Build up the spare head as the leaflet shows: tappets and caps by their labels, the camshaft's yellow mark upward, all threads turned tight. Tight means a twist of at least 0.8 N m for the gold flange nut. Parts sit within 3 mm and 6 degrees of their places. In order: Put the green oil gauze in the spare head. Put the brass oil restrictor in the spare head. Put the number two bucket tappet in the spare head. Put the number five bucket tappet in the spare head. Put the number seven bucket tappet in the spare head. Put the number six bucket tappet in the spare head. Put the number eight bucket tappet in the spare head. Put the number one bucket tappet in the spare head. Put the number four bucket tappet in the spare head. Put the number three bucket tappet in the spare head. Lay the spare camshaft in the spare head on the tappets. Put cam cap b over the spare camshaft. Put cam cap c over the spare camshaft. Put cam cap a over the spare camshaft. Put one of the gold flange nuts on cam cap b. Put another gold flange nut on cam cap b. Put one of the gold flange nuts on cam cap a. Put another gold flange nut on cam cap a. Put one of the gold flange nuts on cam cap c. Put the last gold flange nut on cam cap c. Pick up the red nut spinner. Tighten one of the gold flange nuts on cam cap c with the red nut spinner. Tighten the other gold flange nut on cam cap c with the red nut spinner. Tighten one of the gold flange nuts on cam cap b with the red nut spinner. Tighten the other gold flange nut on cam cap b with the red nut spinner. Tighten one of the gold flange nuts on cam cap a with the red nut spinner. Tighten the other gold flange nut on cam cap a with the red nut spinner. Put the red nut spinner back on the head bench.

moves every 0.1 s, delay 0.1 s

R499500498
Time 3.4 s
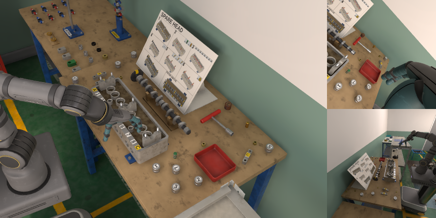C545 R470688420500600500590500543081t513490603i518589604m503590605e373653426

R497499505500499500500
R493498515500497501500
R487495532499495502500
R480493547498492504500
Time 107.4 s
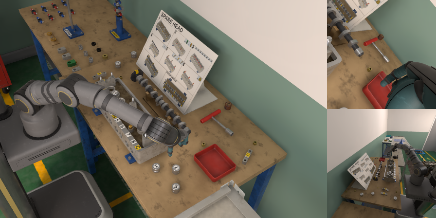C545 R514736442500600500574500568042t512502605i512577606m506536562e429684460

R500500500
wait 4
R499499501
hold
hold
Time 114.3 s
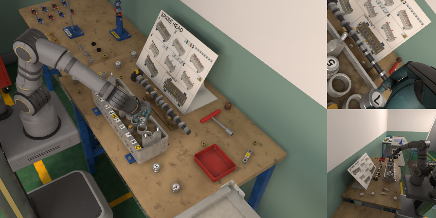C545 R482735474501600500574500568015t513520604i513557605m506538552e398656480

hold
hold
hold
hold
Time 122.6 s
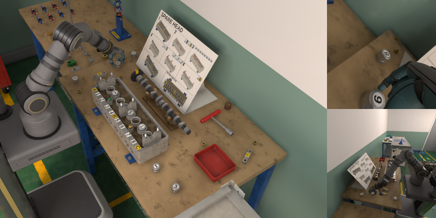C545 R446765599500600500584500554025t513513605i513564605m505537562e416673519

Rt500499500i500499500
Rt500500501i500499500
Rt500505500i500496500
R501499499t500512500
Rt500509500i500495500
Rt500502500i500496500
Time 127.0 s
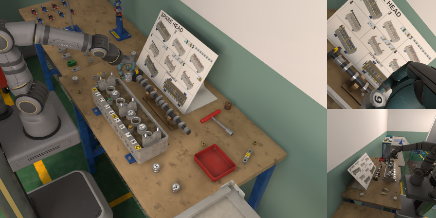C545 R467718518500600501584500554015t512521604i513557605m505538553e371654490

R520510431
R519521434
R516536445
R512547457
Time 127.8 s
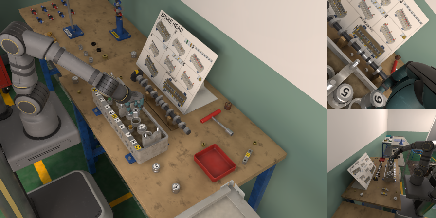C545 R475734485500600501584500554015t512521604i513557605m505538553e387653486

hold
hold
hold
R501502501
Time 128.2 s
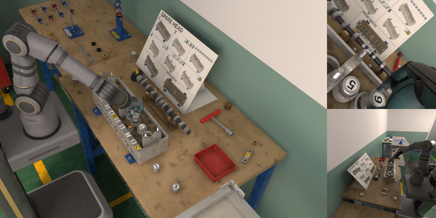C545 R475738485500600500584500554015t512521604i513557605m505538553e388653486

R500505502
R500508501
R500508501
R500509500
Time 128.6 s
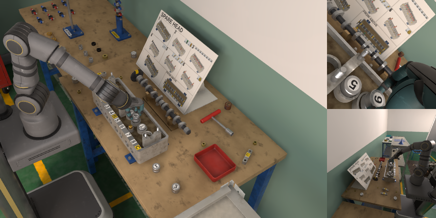C545 R475740485500600500584500554015t512521604i513557605m505538553e389654486

R501508500
R500506500
hold
hold
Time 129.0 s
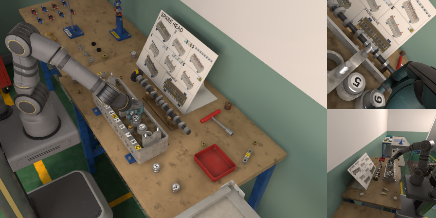C545 R475742485500600500584500554015t512521604i513557605m505538553e390654485

R501500500
hold
hold
Rt501512497i502488496
Rt500504499i500496499
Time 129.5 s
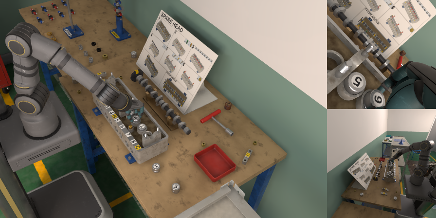C545 R475743485500600500584500554015t512521604i513557605m505538553e391654485

Rt500499500i500501500
Rt500499500i500501500
Rt500499500i500502500
Rt500498500i500502500
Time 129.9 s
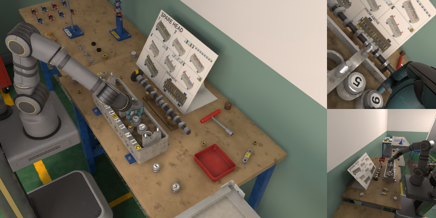C545 R475742485500600500584500554018t512518604i513559605m505538553e391654485

Rt500495500i500506500m500500501
Rt500489500i500511500m500499504
Rt500485500i500515500m500500505
Ri500512500m500500505
Rm500500505
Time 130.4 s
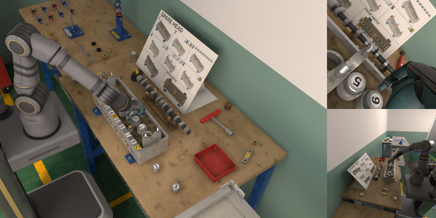C545 R475742485500600500584500554031t512509605i512569606m505537556e391654485

Rm500499504
Rm500499503
Rm500499502
R500498500
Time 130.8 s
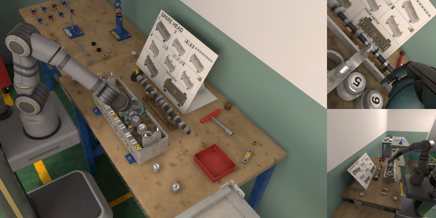C545 R475742485500600500584500554042t512502604i512576605m505537561e391654485

R500492500
R500482502
R500469508
R499460518
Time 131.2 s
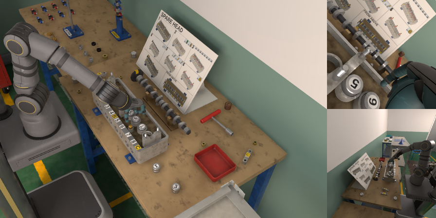C545 R475738485500600500584500554042t512502604i512576605m505536562e388653486

R498458534
R496463548
R495472561
R494481567e485500509
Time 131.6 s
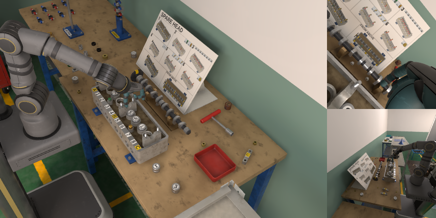C545 R474727496500600500584500554042t512502604i512576605m505536562e382653487

R494489571
R493495571
R493500572
R493503572
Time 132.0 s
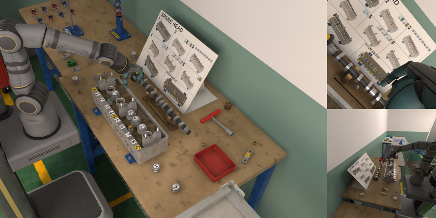C545 R472724520500600499584501554042t512502604i512576605m505536562e379653490

R493506573
R493508573
R493510573
R493511572
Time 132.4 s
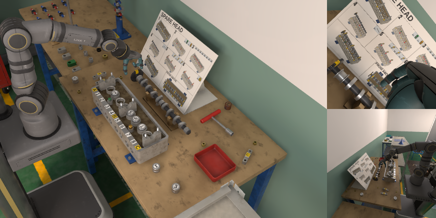C545 R471726543500600499584501554042t512502604i512576605m505536562e385653492

R494512572
R494514571
R494516571
R494517570
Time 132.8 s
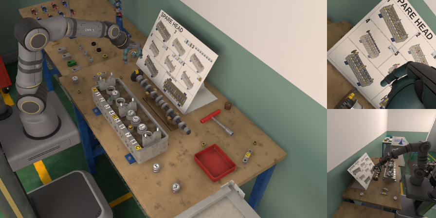C545 R469730565499600499584501554042t512502604i512576605m505536562e398656496

R494519570
R494521569
R494523568
R494525567
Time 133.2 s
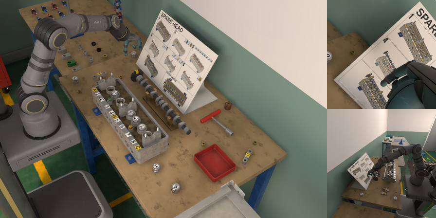C545 R468735585499600500584501554042t512502604i512576605m505536562e406661505

R494527566
R494529564
R494533561
R495537555
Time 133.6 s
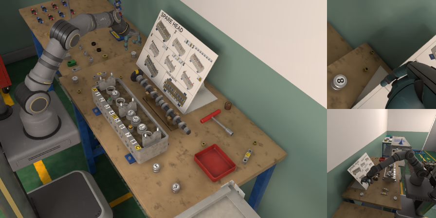C545 R466745609499600500584501554042t512502604i512576605m505536562e414675524

R497537541
R498533525
R500522512
hold
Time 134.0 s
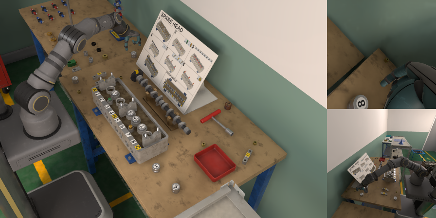C545 R465755619500600500584501554042t512502604i512576605m505536562e415685532

hold
R501501499
hold
hold
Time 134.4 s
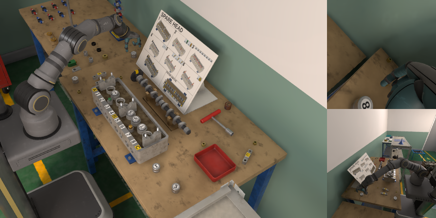C545 R465757620500600500584500554042t512502604i512576605m505536562e415687534

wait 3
R500499499
hold
hold
R500508498t500502500i500498500
R500516498t500508500i500492500
R500522498t500512500i500489500
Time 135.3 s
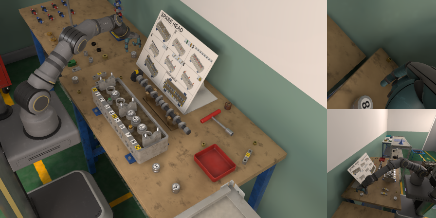C545 R465758619500600500584500554041t512503604i512576605m505536562e415688534

R501522499t500511500i500490500e504509503
R501515499t501503500i501497500e504507502
R501508500t500498500i500498500
Rt500501500i500498500
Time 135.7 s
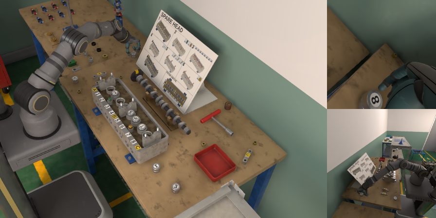C545 R465764619500600500584500554026t513513605i513566606m505536562e416690535

Rt500501500i500496500
Rt501509499i501490498m500500498
Rt500501500i500499500m500501500
Rt500502500i500498500m500500501
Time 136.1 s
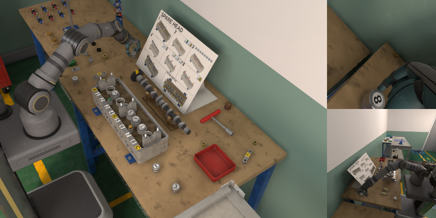C545 R465765619500600500584500554023t513514604i513562605m505536562e416690535

Rt500505501i500498501
Rt500510500i500496500m500500501
Rt500505500i500495500
Rt500502499i500498499
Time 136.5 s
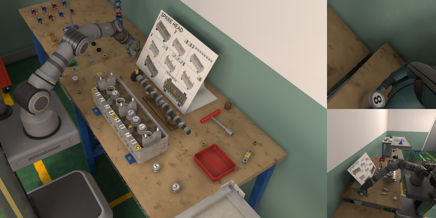C545 R465765619500600500584500554016t513519605i513559606m505536563e416690535

Rt500504499i500493499m500500499
Rt500510498i501490498m500500497
Rt500509498i501491498
Rm500500497
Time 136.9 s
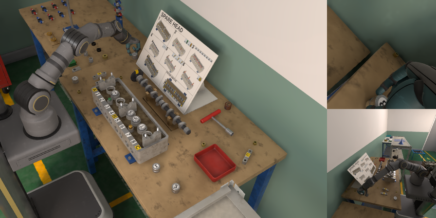C545 R465765620500600500584500554009t513523604i513554605m505536562e416690535

Rt500504499i500497499m500500497
hold
Ri500499500m500500497
Rt500502500i500499500
Ri500498500m500500497
Rt500501500i500500501
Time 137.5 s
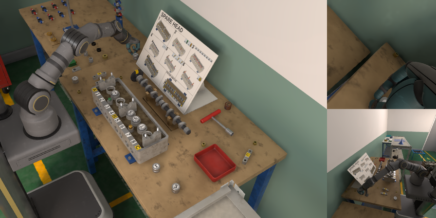C545 R465765620500600500584500554000t513531602i514547603m505537556e416690535

Rt500499501
Rt499492502i499508502m500500501
Rt499480502i498520502m500499503
Rt500473501i499528501m500500506
Rt500477500i500524500m500501504
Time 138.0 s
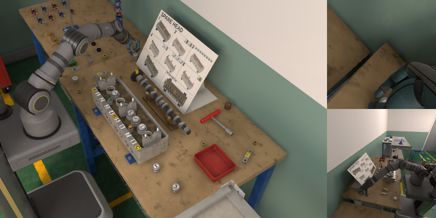C545 R465765619500600500584500554014t513521605i513558606m505536556e416690535

Rm500501505
hold
hold
hold
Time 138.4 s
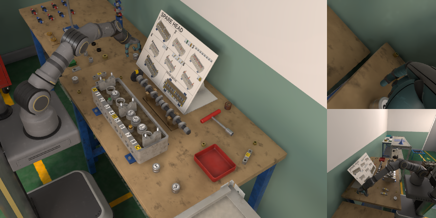C545 R465765619500600500584500554042t513502604i513577605m505537562e416690535

hold
R500498499
R500491499
R500483499
R501476499
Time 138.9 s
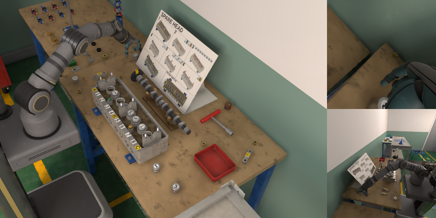C545 R465764619500600500584500554042t513502604i513577605m505537562e416690535

R502474497
R505477493
R508484488
R507490489
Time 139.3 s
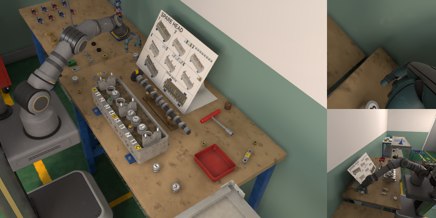C545 R466756618500600500584500554042t513502604i513577605m505537562e416686532

hold
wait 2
R501500499
hold
hold
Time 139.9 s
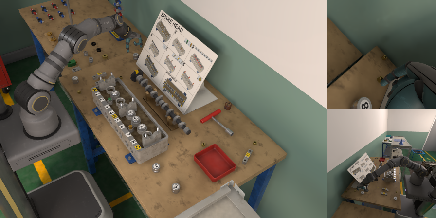C545 R467755616500600500584500554042t513502604i513577605m505537562e416684531

hold
R501493499
R501490498
R503498498
R503510497
R503514498
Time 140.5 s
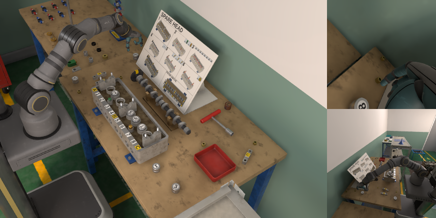C545 R467753616500600500584500554042t513502604i513577605m505537562e416684530

hold
hold
hold
hold
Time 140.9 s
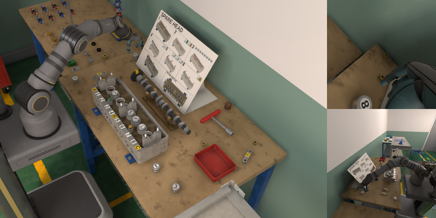C545 R468757616500600500584500554042t513502604i513577605m505537562e417685531

R501509499t500504500i500496500
R501517499t500510500i500491500
R500523499t500509500
R500522500t500505500i500495500m500500499
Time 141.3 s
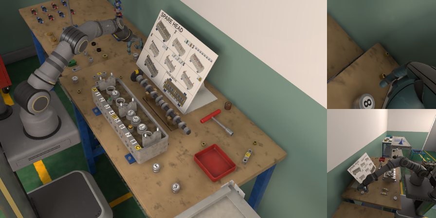C545 R468761616500600500584500554032t513509604i513570605m505537562e417686532

R500516499t500499500m499500500
Rt500503500i499495500
Rm500500501
Rt500504500i500496500
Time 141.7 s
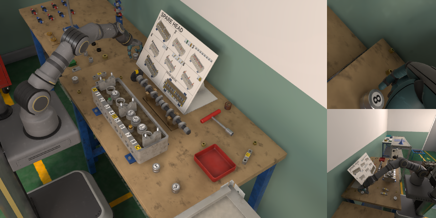C545 R468765616500600500584500554027t513512604i512566605m505537562e417688533

Rt500501500
Rt500505500i501494500m500500499
Rt500504500i500497500m500500499
R501499500t500509500i500492500m500499500
Rt500510500i500495500m500500501
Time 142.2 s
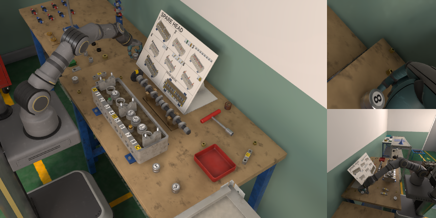C545 R468765616500600500584500554021t513515604i513561605m505537562e417688533

Rt500504500i500495500
R500499500t500500499i500498500
Rt501503499i501493498m500500498
Rt501508498i501489497m500500497
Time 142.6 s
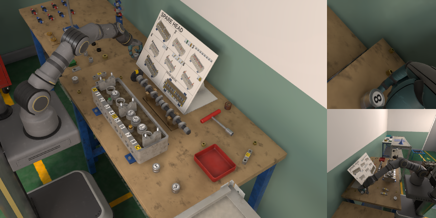C545 R468765616500600500584500554016t513519605i513559606m505537563e417688533

Rt501509498i501490497
Rt501510498m500500497
Ri501492498m500500497
hold
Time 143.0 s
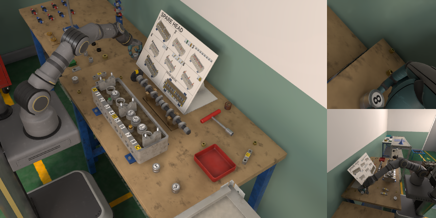C545 R468765616500600500584500554015t513519604i513557605m505537559e417688533

Rt500510498m500500497
hold
hold
Rm500500498
hold
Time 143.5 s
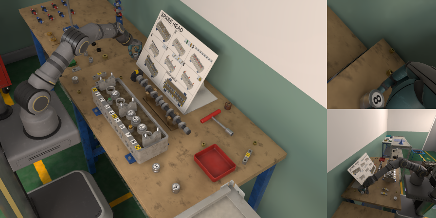C545 R468765616500600500584500554015t513519604i513557605m505537554e417688533

hold
Rt502515497i502487497m500501498
Rt502517496i502486496
Ri502485496
R500497499i502484495
R500490499
R501480498
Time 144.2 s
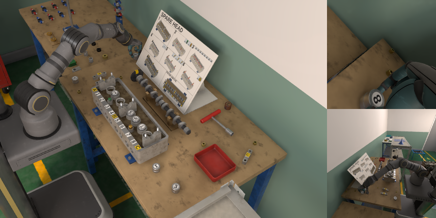C545 R468764616500600500584500554015t513520604i513557605m505538553e417688533

R501465496
R502451492
R503441483
R504437473e497466469
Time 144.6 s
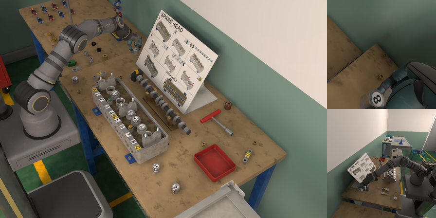C545 R468754615500600500584500554015t513520604i513557605m505538553e416684531

R506440462e495462462
R507444453e493461457
R509452444e488462454
R509459439e484464452
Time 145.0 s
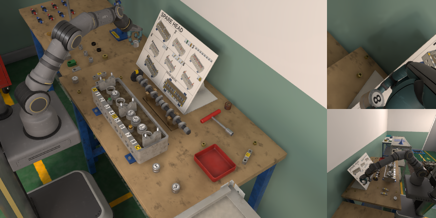C545 R470735603500600500584500554015t513520604i513557605m505538553e415673520

R510466434
R510471431
R511476429
R511480428
